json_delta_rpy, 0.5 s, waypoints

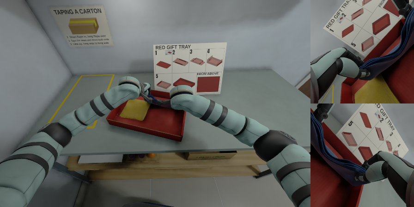R 604 -29 878, 20 -2 -98, 98 -8 20, 1, tips 13 30 106, 20 42 106, 2 44 106. L 627 125 878, 20 -4 -98, -96 19 -20, 0, tips 14 -30 106, 20 -43 106, 3 -44 107. Base. Head 8 36. Camera 180 13 1311, 67 11 -73, 13 -99 -3

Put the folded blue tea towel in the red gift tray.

{"right": {"position": {"x": -17.9, "y": 1.7, "z": -20.7}, "rotation": {"roll": -0.2, "pitch": -5.2, "yaw": 0.0}, "grip": 0.00, "thumb": {"thumb_x": 2.4, "thumb_y": 25.2, "thumb_z": -10.0}, "index": {"index_x": -4.1, "index_y": -13.9, "index_z": -6.7}, "middle": {"middle_x": 1.8, "middle_y": -7.9, "middle_z": -4.4}}, "left": {"position": {"x": -18.0, "y": 3.2, "z": -20.7}, "rotation": {"roll": -1.4, "pitch": -5.3, "yaw": 0.1}, "thumb": {"thumb_x": 1.1, "thumb_y": -24.1, "thumb_z": -9.1}, "index": {"index_x": -4.3, "index_y": 14.0, "index_z": -6.3}, "middle": {"middle_x": 1.0, "middle_y": 9.7, "middle_z": -5.4}}, "base": {"forward": 0.0, "left": 0.1, "turn_left": 0.0}}
